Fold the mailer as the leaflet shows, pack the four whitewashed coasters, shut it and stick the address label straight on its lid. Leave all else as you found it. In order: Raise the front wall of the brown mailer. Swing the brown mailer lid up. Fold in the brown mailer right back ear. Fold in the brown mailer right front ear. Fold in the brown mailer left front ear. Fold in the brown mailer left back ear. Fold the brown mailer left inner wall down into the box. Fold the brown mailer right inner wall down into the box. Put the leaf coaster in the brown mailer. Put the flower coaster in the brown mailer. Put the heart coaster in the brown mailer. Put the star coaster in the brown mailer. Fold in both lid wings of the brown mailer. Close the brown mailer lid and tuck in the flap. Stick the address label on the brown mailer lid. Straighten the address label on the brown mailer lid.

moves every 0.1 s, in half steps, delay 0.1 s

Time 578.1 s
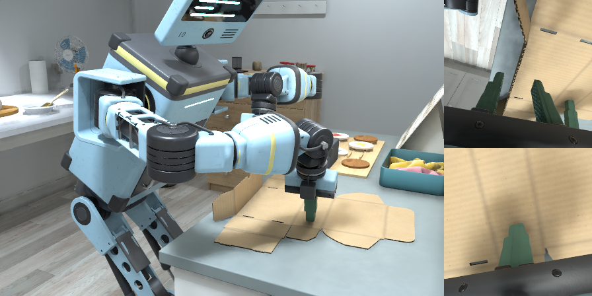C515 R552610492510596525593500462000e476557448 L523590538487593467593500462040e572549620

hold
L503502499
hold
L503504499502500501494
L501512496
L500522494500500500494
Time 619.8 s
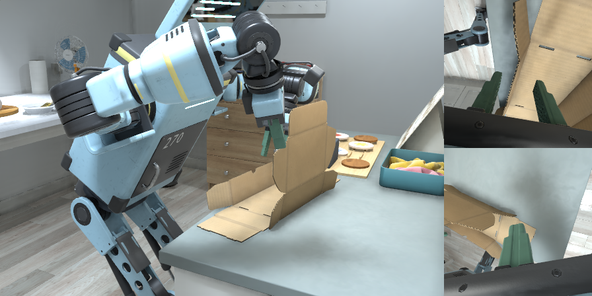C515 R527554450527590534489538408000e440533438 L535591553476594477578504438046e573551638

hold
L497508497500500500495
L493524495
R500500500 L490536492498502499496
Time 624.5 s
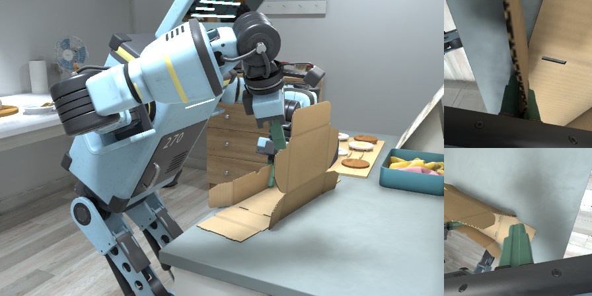C515 R527556448527589536489540409000e441534438 L533610546478594473577500436003e573561633

R518526466511502500500 L495500479500494500500
R518526466511502500500 L495500474500494500500
R515526467511502500500 L495500474
R513528466511502500500 L493500474500496500500
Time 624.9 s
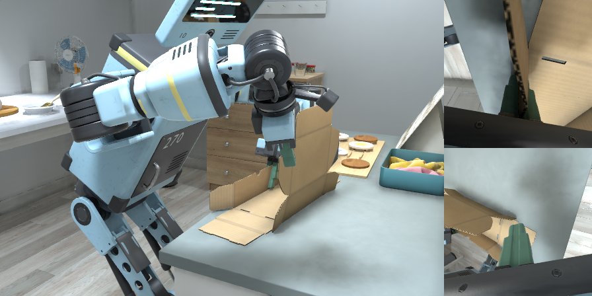C515 R531561440527586543488548413000e445537438 L532610542479594472580500439003e573562628

R514526465510502502500 L495502474500494500500
R512528464510502502500 L497502475500494500500
R512528468511502500500 L497500475500494500500
R508536484510506502500 L499500476500494500500
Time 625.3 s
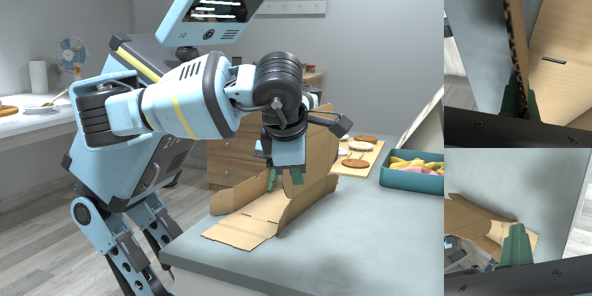C515 R534567432527582550486555417000e452540438 L531610536480594472582500443003e572562622

R505544504511510504500 L498500478500494500500
R504546512512512502500e490518494 L496502477500494500500
R506546513512510502500 L494502476500494500500
R504548512512510502500 L494502476500494500500
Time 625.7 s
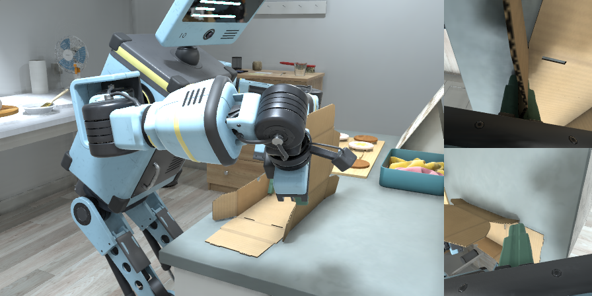C515 R535576433529578555479561424000e451544438 L531610531481594471584500446003e571562618

R502550511511512504500 L494500476500496500500
R503546510511512504500 L493500474500496500500
R505546510512510502500 L493500474500494500500
R505544510512510502500 L495500474500494500500
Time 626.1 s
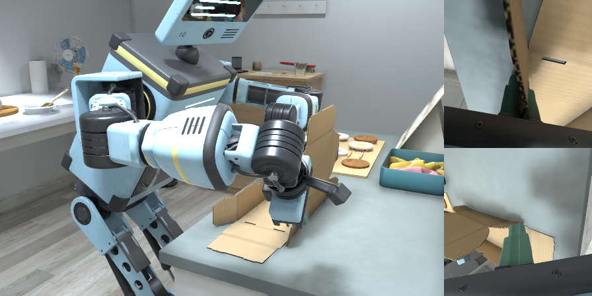C515 R536587435531574559471567431000e449550437 L529610525482594470586500450003e570562612

R505540510512510502500 L496500477500496500500
R502524505 L497500486
R501508503502502501500 L498500495500498500500
hold
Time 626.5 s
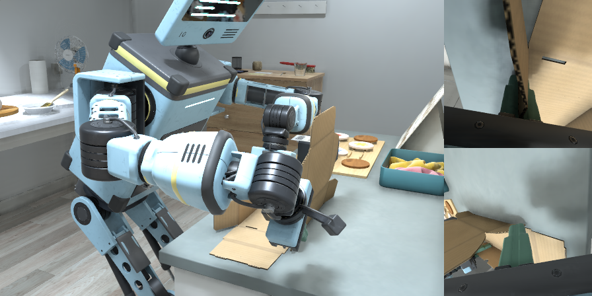C515 R537594437534570562467571438000e449553437 L528610522483594470588500452003e569562609

R500500500
hold
hold
R498498499
R496498499
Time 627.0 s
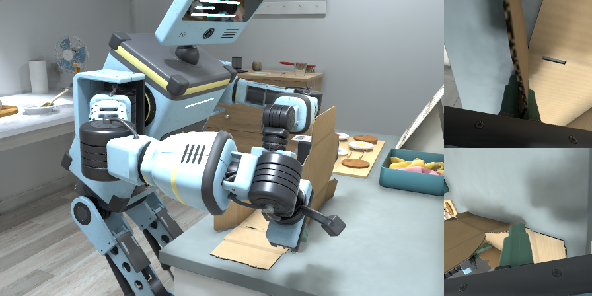C515 R536594437534571562467571438000e448553437 L528610522483594470588500453003e569562609

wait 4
L500504500
L500508500
L500510500
R500500500
hold
L500508500
hold
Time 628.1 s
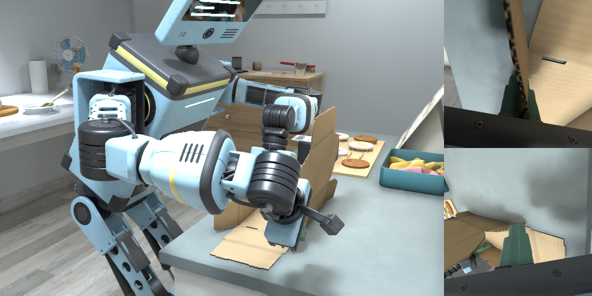C515 R536594437534571562467571438000e448553437 L528610522484594469588500453003e569562609

hold
R509512516505500498500e500500500
R516526532508500497500
R518532537510500495500
R518532537510500495500
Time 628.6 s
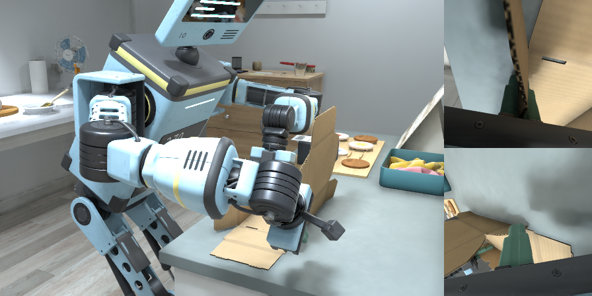C515 R539598442535567566468575441000e448555437 L528610522484594469588500453003e569562609

R516532536510500495500
R514528536508500495500
R514522531506500496500
R513516527
